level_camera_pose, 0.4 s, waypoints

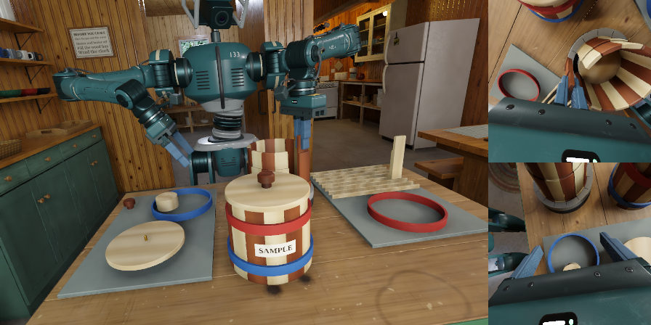R -175 201 699, 54 84 6, 11 0 -99, 110. L 134 177 644, 0 100 1, -55 0 84, 8. Base. Camera 372, -2 32 95, 100 8 0
R456550425554584506511500401110 L533544411500600501445500584008 B500500500

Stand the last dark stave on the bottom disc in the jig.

L528547414500600501447500585000
